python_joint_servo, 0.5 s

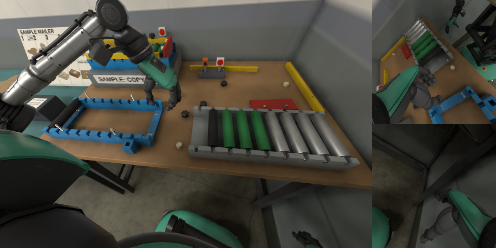R joints -50 12 11 126 19 -30 -3, 225 -289 603, 0 0 -100, 100 0 0, 96, tips 15 -12 123, 21 106 124, 4 106 125, -13 107 122, -28 104 102. L joints 59 72 -32 124 100 -93 -27, 390 245 974, -6 26 -96, -26 93 27, 34, tips 15 -23 124, 21 -71 125, 4 -71 126, -13 -71 121, -27 -74 109. Torso joints 205. Base. Head 24 42. Camera 150 34 1247, 55 30 -78, 40 -91 -7
right.servo_j([-0.866, 0.206, 0.188, 2.192, 0.326, -0.532, -0.059])
right.gripper.move(0.096)
right.move_thumb(0.015, -0.012, 0.123)
right.move_index(0.021, 0.106, 0.124)
right.move_middle(0.004, 0.106, 0.125)
right.move_ring(-0.013, 0.107, 0.122)
right.move_little(-0.028, 0.104, 0.102)
left.servo_j([1.032, 1.249, -0.562, 2.164, 1.737, -1.618, -0.463])
left.gripper.move(0.034)
left.move_thumb(0.015, -0.023, 0.124)
left.move_index(0.021, -0.071, 0.125)
left.move_middle(0.004, -0.071, 0.126)
left.move_ring(-0.013, -0.071, 0.121)
left.move_little(-0.027, -0.074, 0.109)
torso.move(0.205)
base.move(0.000, 0.000, 0.000)
head.move(0.419, 0.732)

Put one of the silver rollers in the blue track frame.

right.servo_j([-0.868, 0.207, 0.189, 2.194, 0.328, -0.532, -0.059])
left.servo_j([1.215, 0.846, -0.752, 2.089, 1.524, -1.695, -0.207])
left.move_index(0.021, -0.072, 0.125)
left.move_little(-0.027, -0.073, 0.109)
head.move(0.417, 0.731)
